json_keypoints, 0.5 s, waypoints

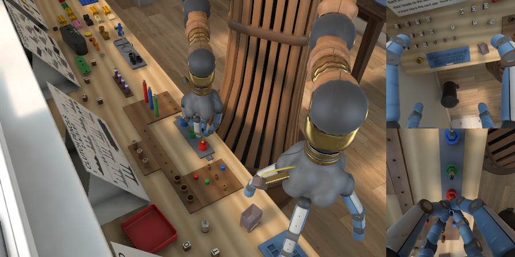R 509 -28 97, 0 0 -100, -19 98 0, 6, tips 0 -11 180, 13 0 179, 1 15 181, -12 0 179. L 848 359 361, 0 0 -100, 0 -100 0, 195, tips 0 110 179, 110 0 179, 0 -110 179, -110 0 179. Camera 1302 361 1020, -61 -33 -72, -45 89 -2
{"right": {"points": [509.3, -28.4, 217.3, 511.9, -41.1, 97.3, 506.8, -15.7, 97.4], "thumb": [0.0, -11.0, 179.5], "index": [12.8, -0.3, 179.3], "middle": [0.6, 14.5, 181.4], "ring": [-12.3, -0.5, 179.5]}, "left": {"points": [848.6, 359.3, 480.6, 848.4, 251.6, 360.5, 848.4, 467.0, 360.6], "thumb": [0.0, 109.8, 178.8], "index": [109.8, 0.0, 178.8], "middle": [0.0, -109.8, 178.8], "ring": [-109.8, 0.0, 178.8]}}

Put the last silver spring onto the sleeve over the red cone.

{"right": {"points": [509.0, -27.0, 235.2, 512.9, -45.9, 115.3, 505.6, -8.9, 115.2], "thumb": [0.0, -15.5, 178.7], "index": [17.3, -0.2, 178.4], "middle": [0.5, 17.0, 179.5], "ring": [-16.9, -0.5, 178.5]}, "left": {"points": [848.5, 359.0, 480.7, 848.3, 251.5, 360.5, 848.4, 466.9, 360.9]}}
